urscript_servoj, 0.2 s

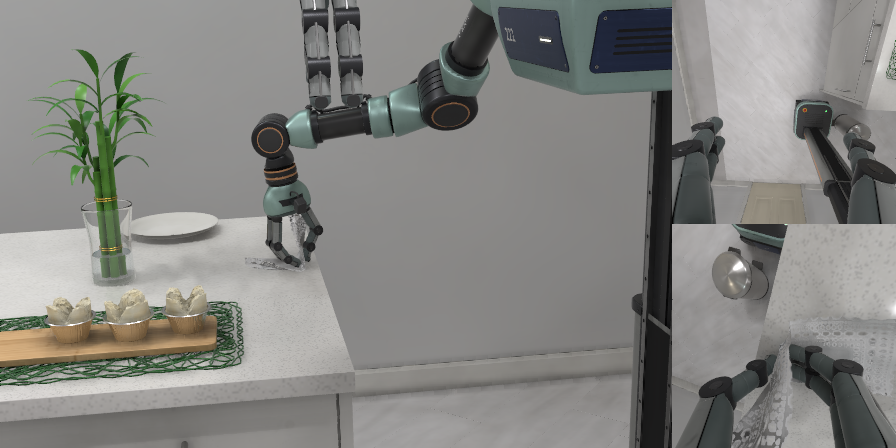R joints 4 43 73 39 -90 -31, 381 -554 927, -15 -5 -99, 93 33 -16, 7, tips 0 -14 144, 12 11 145, -12 11 145. L joints -6 142 117 -43 63 -71, 411 361 1344, 0 0 -100, 0 -100 0, 126, tips 0 75 145, 12 -74 147, -12 -74 147. Torso joints 906. Camera 485 1097 1415, -10 -96 -25, -99 12 -4
servoj([0.0757, 0.7564, 1.2693, 0.6819, -1.5673, -0.5470]) # right
rq_move(240) # right
set_thumb([0.000, -0.014, 0.144]) # right
set_index([0.012, 0.011, 0.145]) # right
set_middle([-0.012, 0.011, 0.145]) # right
servoj([-0.1115, 2.4832, 2.0477, -0.7554, 1.0938, -1.2479]) # left
rq_move(0) # left
set_thumb([0.000, 0.075, 0.145]) # left
set_index([0.012, -0.074, 0.147]) # left
set_middle([-0.012, -0.074, 0.147]) # left
set_torso([0.906])

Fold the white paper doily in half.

servoj([0.2131, 0.6558, 1.1631, 0.4938, -1.6795, -0.5905]) # right
set_thumb([0.000, -0.013, 0.143]) # right
set_index([0.012, 0.012, 0.145]) # right
set_middle([-0.012, 0.012, 0.145]) # right
servoj([-0.1065, 2.4808, 2.0521, -0.7571, 1.0955, -1.2452]) # left
